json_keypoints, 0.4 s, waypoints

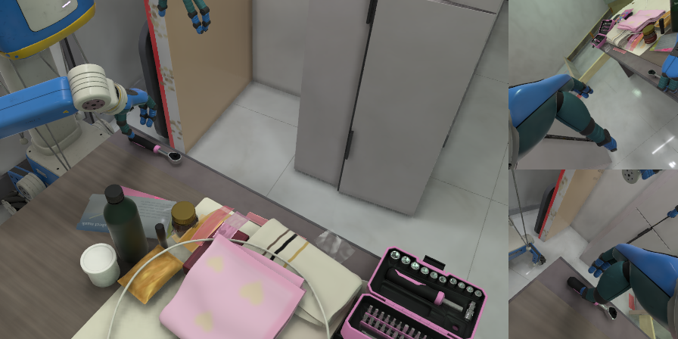R 514 -123 45, 0 0 -100, -5 100 0, 35, tips 15 24 124, 21 72 125, 4 74 125. L 503 79 220, 0 0 -100, -100 0 0, 96, tips 15 12 123, 21 -106 124, 4 -106 125. Base. Camera 1206 -658 837, -37 55 -75, 83 56 0
{"right": {"points": [514.2, -123.2, 164.5, 515.9, -150.7, 44.6, 513.0, -96.2, 44.5], "thumb": [15.1, 23.7, 123.7], "index": [21.1, 72.2, 124.7], "middle": [4.1, 74.2, 125.4]}, "left": {"points": [503.6, 78.9, 339.5, 445.3, 79.2, 219.7, 561.3, 79.2, 219.4], "thumb": [15.2, 12.0, 123.1], "index": [21.2, -105.7, 124.2], "middle": [4.1, -106.2, 125.3]}, "base": [0.0, 0.0, 0.000]}

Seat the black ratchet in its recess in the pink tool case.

{"right": {"points": [514.8, -129.0, 130.6, 516.7, -159.9, 10.6, 513.5, -98.4, 10.5], "thumb": [14.8, 18.6, 124.1], "index": [21.1, 74.6, 124.8], "middle": [4.2, 75.4, 125.7]}, "left": {"points": [503.5, 78.8, 339.5, 445.4, 79.0, 219.6, 561.4, 79.0, 219.4]}}
